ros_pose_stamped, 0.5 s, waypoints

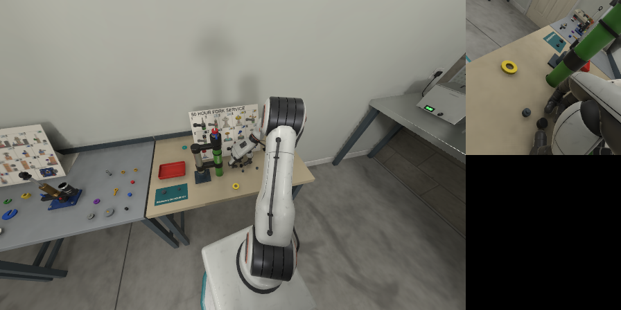R 549 -153 761, 0 0 -100, 9 100 0, 21, tips 24 38 154, 23 99 157, 9 62 105, -14 57 90, -31 56 80. Base. Head -23 48. Camera 15 125 1521, 62 -26 -74, -39 -92 0
pose: {position: {x: 0.5487, y: -0.1531, z: 0.7606}, orientation: {x: 0.043, y: 0.999, z: -0.001, w: 0.001}}
gripper: {position: 0.0208}
thumb: {thumb_x: 0.0238, thumb_y: 0.0381, thumb_z: 0.1543}
index: {index_x: 0.0235, index_y: 0.0987, index_z: 0.1566}
middle: {middle_x: 0.0090, middle_y: 0.0618, middle_z: 0.1046}
ring: {ring_x: -0.0140, ring_y: 0.0572, ring_z: 0.0895}
little: {little_x: -0.0309, little_y: 0.0561, little_z: 0.0805}
base: {forward: 0.0000, left: 0.0000, turn_left: 0.000}
head: {pan: -0.398, tilt: 0.830}

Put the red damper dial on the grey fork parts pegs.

pose: {position: {x: 0.5488, y: -0.1371, z: 0.9456}, orientation: {x: 0.145, y: 0.989, z: 0.002, w: 0.001}}
gripper: {position: 0.0189}
thumb: {thumb_x: 0.0239, thumb_y: 0.0378, thumb_z: 0.1543}
index: {index_x: 0.0235, index_y: 0.0944, index_z: 0.1559}
middle: {middle_x: 0.0090, middle_y: 0.0620, middle_z: 0.1054}
ring: {ring_x: -0.0140, ring_y: 0.0571, ring_z: 0.0940}
little: {little_x: -0.0297, little_y: 0.0559, little_z: 0.0837}
